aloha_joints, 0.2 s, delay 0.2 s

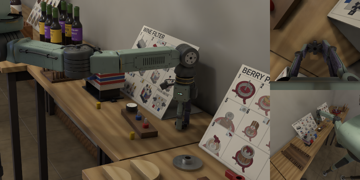R joints 42 91 -89 60 -89 92 -140, 869 -142 25, 0 0 -100, 38 92 0, 45. Torso joints 593. Base. Camera 664 -1549 655, 2 94 -34, 100 -1 3
[0.741, 1.592, -1.548, 1.042, -1.559, 1.602, -2.447, 0.37, 0.593, 0.000, 0.000, 0.000]

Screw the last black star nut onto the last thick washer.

[0.773, 1.655, -1.510, 1.122, -1.518, 1.662, -2.465, 0.30, 0.593, 0.000, 0.000, 0.000]
